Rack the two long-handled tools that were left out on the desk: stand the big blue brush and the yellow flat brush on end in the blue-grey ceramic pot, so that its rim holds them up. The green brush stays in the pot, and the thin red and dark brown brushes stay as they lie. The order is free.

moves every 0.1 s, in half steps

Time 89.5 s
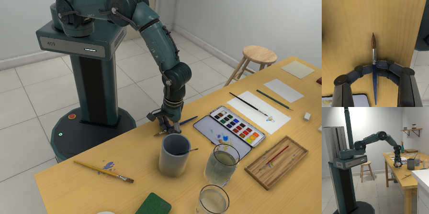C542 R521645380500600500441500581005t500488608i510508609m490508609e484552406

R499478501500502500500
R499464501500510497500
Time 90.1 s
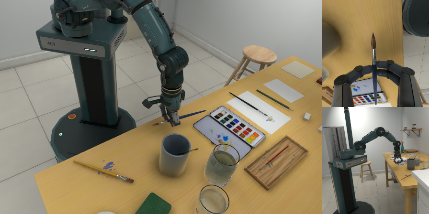C542 R522631378511599499465505594005t500488608i510508609m490508609e477540407

R498432490509568473500
R500436489513568471500
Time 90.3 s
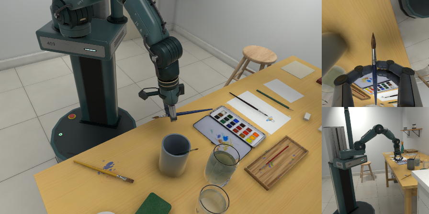C542 R522624377520598498491504599005t500488608i510508609m490508609e472535408

R501440487516568471500
R501444487519566471500
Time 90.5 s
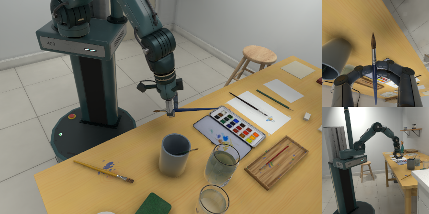C542 R522617376530595497516498599005t500488608i510508609m490508609e468531409

R501448487521564471500
R499450486526564469500
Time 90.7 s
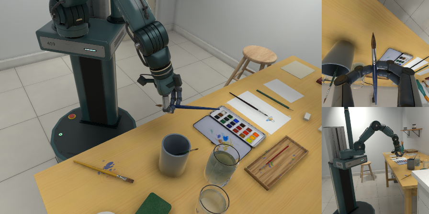C542 R523611374539592496539488591005t500488608i510508609m490508609e464528409

R499452486529562469500
R501454484531560469500
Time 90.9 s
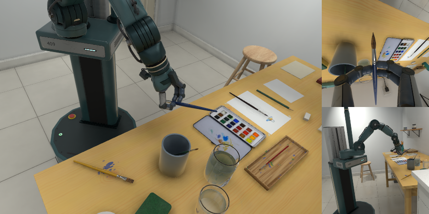C542 R523606372548587495557473578005t500488608i510508609m490508609e460526409

R501454484534560469500
R501456484536558467500
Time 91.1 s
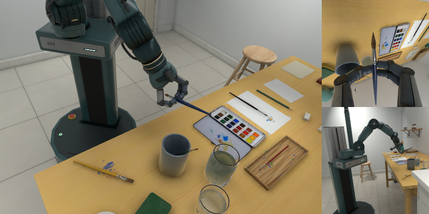C542 R524601370557582494569457559005t500488608i510508609m490508609e456524409

R501458484538554467500
R501460484543552466500e484494496
